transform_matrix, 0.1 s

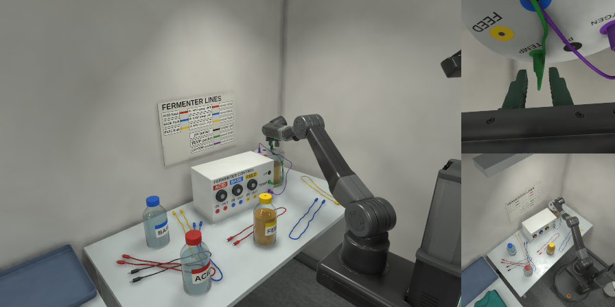R 828 -425 1007, 54 -45 -72, 64 77 0, 27. Base. Camera -230 879 1537, 70 -63 -33, -67 -74 -3
matrix: -0.550 0.641 0.536 0.828 0.458 0.768 -0.448 -0.425 -0.699 -0.001 -0.715 1.007; gripper: 0.027
base: 0.000 0.000 0.000

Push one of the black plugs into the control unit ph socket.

matrix: -0.550 0.641 0.536 0.820 0.458 0.768 -0.448 -0.418 -0.698 -0.001 -0.716 1.027
